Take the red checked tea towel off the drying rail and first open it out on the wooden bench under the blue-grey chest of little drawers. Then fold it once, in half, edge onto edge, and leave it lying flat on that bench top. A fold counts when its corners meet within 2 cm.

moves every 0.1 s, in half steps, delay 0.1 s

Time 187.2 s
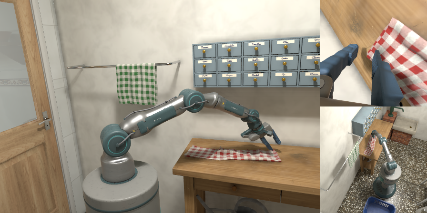C514 R652657568555583509418556489040e532566531

R506530508
R500520500
R498514498
R502504494
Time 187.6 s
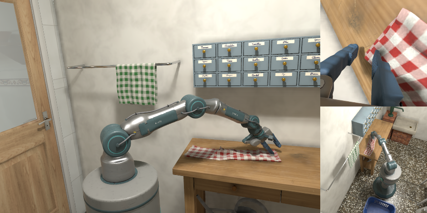C514 R654663570558581511421559485040e534574533

R505504488
R513504477
R518504467
R522504459
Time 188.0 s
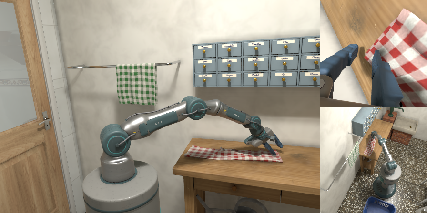C514 R656663567558581511421559485040e534575532

R524504457
R522504459
R520504463
R515504469
